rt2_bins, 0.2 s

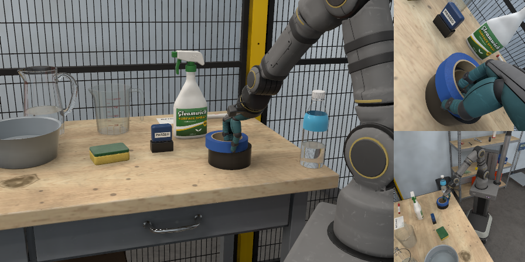R 431 -243 63, 0 0 -100, 82 -58 0, 9, tips 18 25 105, 19 48 106, 2 47 104. Camera 21 710 436, 45 -84 -31, -88 -48 1

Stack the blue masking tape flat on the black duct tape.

0 128 128 128 128 128 128 253 126 123 131 128 129 129 128 131 130
